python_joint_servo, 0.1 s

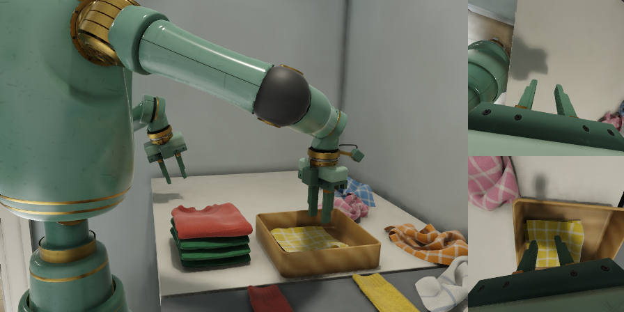R joints 59 59 -74 91 98 -89 -116, 456 -369 868, 0 2 -100, -12 -99 -2, 34. L joints 17 16 -53 125 56 -136 -6, 331 67 873, 31 -3 -95, 87 -38 30, 36. Torso joints 378. Base. Camera -242 -977 1222, 58 78 -24, 80 -60 1
right.servo_j([1.033, 1.034, -1.288, 1.594, 1.719, -1.551, -2.016])
right.gripper.move(0.034)
left.servo_j([0.292, 0.281, -0.921, 2.179, 0.980, -2.365, -0.098])
left.gripper.move(0.036)
torso.move(0.378)
base.move(0.000, 0.000, 0.000)

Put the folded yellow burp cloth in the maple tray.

right.servo_j([1.084, 1.077, -1.273, 1.636, 1.795, -1.629, -1.994])
left.servo_j([0.292, 0.281, -0.921, 2.178, 0.980, -2.365, -0.099])
